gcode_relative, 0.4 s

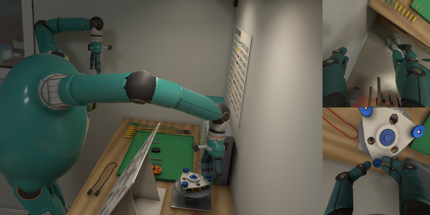R 507 -466 102, 0 0 -100, 6 100 0, 23, tips 0 -20 145, 12 20 147, -12 20 147. L 253 375 299, 0 0 -100, 0 -100 0, 126, tips 0 75 145, 12 -74 147, -12 -74 147. Base. Camera -59 -1386 691, 35 88 -31, 94 -34 7

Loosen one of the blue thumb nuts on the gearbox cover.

T1 G91 G1 X-1.9 Y0.3 Z-0.1 A-0.1 B0.2 C-48.6 S23.3
T1 M100 (thumb) 0.0 -1.2 1.1
